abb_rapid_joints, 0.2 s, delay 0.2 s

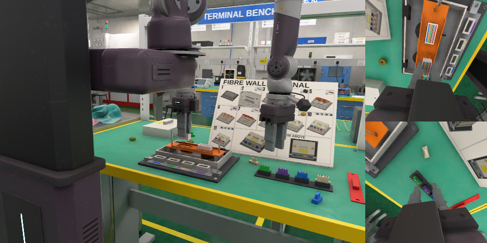R joints 39 47 20 113 69 0 -169, 303 -389 89, 0 0 -100, 87 -49 0, 32. L joints -51 45 26 96 1 12 -41, 294 -97 92, -1 0 -100, -100 1 1, 21. Torso joints 802. Base. Camera -455 -476 308, 87 45 -21, 46 -89 2
T_ROB_R: MoveAbsJ [39.3,46.7,19.8,113.3,68.8,0.0,-168.6], vmax, fine, tool0;
T_ROB_R: g_MoveTo 31.9;
T_ROB_L: MoveAbsJ [-50.5,45.4,26.3,95.9,0.9,12.4,-40.7], vmax, fine, tool0;
T_ROB_L: g_MoveTo 20.9;
Set_torso [801.7];
Set_base [0.0,0.0,0.0];

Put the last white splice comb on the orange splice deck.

T_ROB_R: MoveAbsJ [42.7,63.2,-8.6,124.9,70.5,-0.1,-166.6], vmax, fine, tool0;
T_ROB_L: MoveAbsJ [-50.7,47.8,26.4,94.0,0.8,12.1,-40.4], vmax, fine, tool0;
T_ROB_L: g_MoveTo 0.3;
